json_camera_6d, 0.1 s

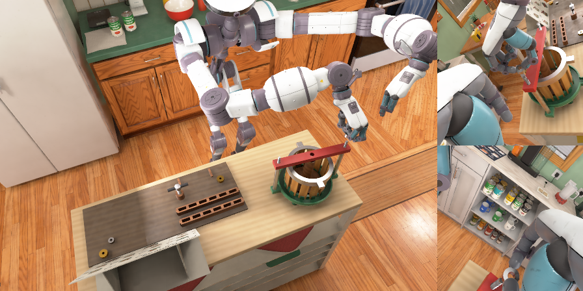R 489 -36 1210, 5 62 78, 41 70 -59, 7, tips 24 38 133, 27 75 135, 9 56 79. L 642 -143 1220, 5 63 78, 66 -61 44, 23, tips 22 -28 153, 22 -88 155, 9 -54 92. Base. Camera 1252, -6 -63 -78
{"right": {"position": [0.489, -0.036, 1.210], "rotation": [0.911, -0.349, 0.219, 0.409, 0.700, -0.585], "gripper": 0.007, "thumb": [0.024, 0.038, 0.133], "index": [0.027, 0.075, 0.135], "middle": [0.009, 0.056, 0.079]}, "left": {"position": [0.642, -0.143, 1.220], "rotation": [-0.752, -0.488, 0.444, 0.657, -0.609, 0.444], "gripper": 0.023, "thumb": [0.022, -0.028, 0.153], "index": [0.022, -0.088, 0.155], "middle": [0.009, -0.054, 0.092]}, "base": [0.000, 0.000, 0.000]}

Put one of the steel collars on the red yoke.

{"right": {"position": [0.493, -0.022, 1.223], "rotation": [0.913, -0.347, 0.217, 0.405, 0.695, -0.594], "gripper": 0.000, "thumb": [0.025, 0.042, 0.132], "index": [0.027, 0.072, 0.134], "middle": [0.009, 0.056, 0.079]}, "left": {"position": [0.641, -0.143, 1.219], "rotation": [-0.752, -0.487, 0.444, 0.657, -0.609, 0.443], "gripper": 0.022, "thumb": [0.022, -0.027, 0.153], "index": [0.022, -0.088, 0.155], "middle": [0.009, -0.054, 0.093]}, "base": [0.000, 0.000, 0.000]}
